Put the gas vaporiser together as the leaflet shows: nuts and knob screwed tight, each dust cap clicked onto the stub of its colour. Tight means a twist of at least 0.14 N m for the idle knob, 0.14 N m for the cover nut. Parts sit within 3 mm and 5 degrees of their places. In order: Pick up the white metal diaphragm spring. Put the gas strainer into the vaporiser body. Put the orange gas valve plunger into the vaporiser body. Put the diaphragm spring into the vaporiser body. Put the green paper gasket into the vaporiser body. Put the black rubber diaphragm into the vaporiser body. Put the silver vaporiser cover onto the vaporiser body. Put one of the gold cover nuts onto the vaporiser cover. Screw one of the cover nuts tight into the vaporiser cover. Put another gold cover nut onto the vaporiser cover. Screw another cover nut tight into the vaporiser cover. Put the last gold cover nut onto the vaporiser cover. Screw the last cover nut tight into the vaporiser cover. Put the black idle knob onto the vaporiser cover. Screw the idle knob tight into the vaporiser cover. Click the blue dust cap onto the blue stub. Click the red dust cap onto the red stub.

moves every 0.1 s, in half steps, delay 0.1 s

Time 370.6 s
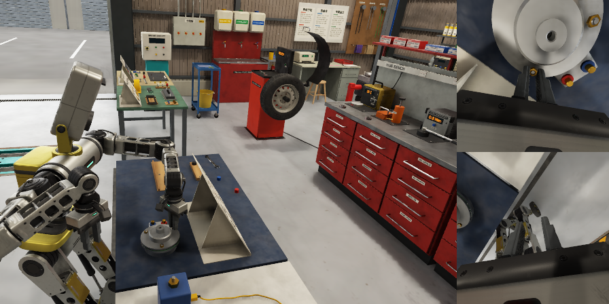C524 R410665440500600500461500408029e362641396 L457705517500600500430500571012e437652586

L500502500500574500514
L500502500500536500506
hold
hold
L500500500500478500500
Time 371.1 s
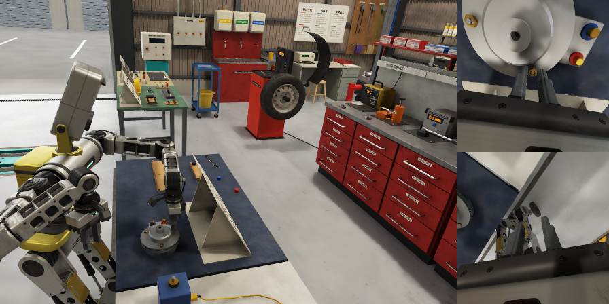C524 R410665440500600500461500408029e362641396 L457706517500600500474500596018e437652586

L500500500500442500500
L500500500500416500500
L500500500500408500500e500502500
L500500500500406500500
L500498500500406500500
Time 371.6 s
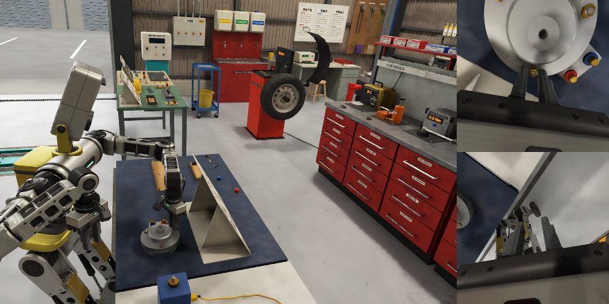C524 R410665440500600500461500408029e362641396 L457706517500600500428500569018e437653586

L497500499500426500500
L497500499500464500500
L500500500
hold
L502500499500500500491
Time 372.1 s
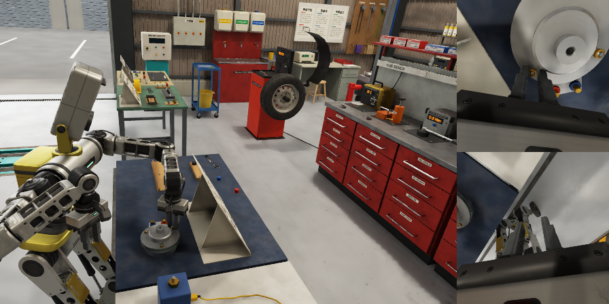C524 R410665440500600500461500408029e362641396 L457705517500600500403500525018e437654586

L500500500
hold
hold
L500500500500522500500
L500500500500558500500e502488499
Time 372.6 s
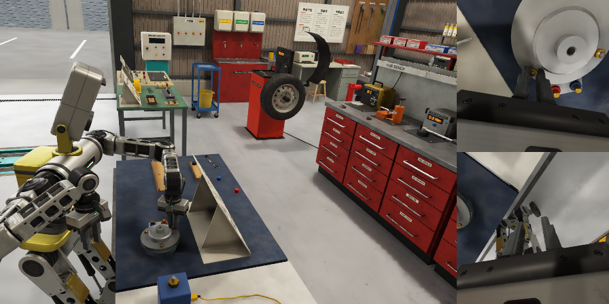C524 R410665440500600500461500408029e362641396 L457705517500600500403500525012e437654586

L500500500500584500500
L500500500500592500500
L500500500500594500500
L500500500500594500500
L501500502500574500500
